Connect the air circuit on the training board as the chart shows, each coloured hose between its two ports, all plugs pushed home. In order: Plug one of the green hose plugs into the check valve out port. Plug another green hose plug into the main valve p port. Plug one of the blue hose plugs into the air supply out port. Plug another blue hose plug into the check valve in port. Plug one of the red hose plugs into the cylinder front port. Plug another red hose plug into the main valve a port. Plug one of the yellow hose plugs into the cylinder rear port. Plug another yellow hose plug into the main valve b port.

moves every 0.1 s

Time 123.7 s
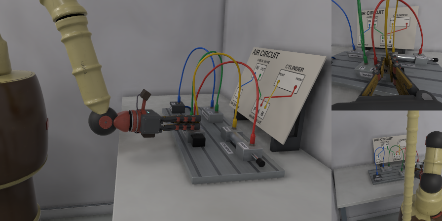C517 R524574445595512530531497405011e422468438

hold
hold
R498500501500500501514
hold
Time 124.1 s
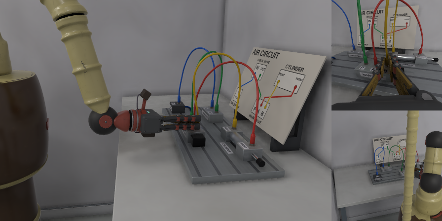C517 R524574445594512530531497405011e422468438

hold
hold
hold
R498498501
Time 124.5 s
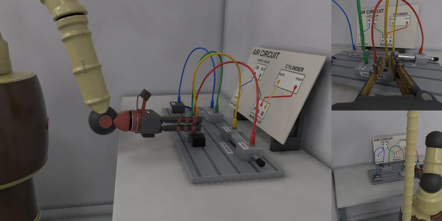C517 R524574445594513530531498405026e421468439

R493496499
R484493495
R474486491499500502500
R467477489498500505500
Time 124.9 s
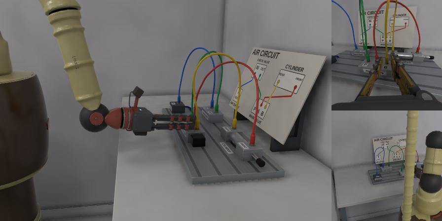C517 R517571442594515530531497405026e418464437

R466468489496500509500
R468464490495500513500
R472463490494499515500
R475464492495499516500
